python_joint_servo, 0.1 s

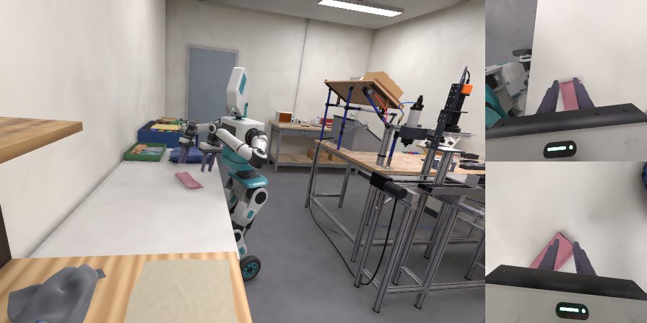R joints 75 41 -70 124 -108 101 134, 419 -141 921, 24 2 -97, -81 -55 -21, 36. L joints 73 56 -55 125 -88 103 159, 387 206 972, 10 -14 -99, 99 6 9, 36. Torso joints 330. Base. Camera 953 1465 1455, -52 -80 -29, -85 52 9
right.servo_j([1.315, 0.711, -1.227, 2.162, -1.876, 1.760, 2.347])
right.gripper.move(0.036)
left.servo_j([1.281, 0.978, -0.967, 2.175, -1.535, 1.789, 2.780])
left.gripper.move(0.036)
torso.move(0.330)
base.move(0.000, 0.000, 0.000)

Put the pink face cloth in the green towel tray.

right.servo_j([1.330, 0.708, -1.239, 2.139, -1.866, 1.753, 2.199])
left.servo_j([1.375, 1.015, -1.009, 2.133, -1.457, 1.796, 2.751])
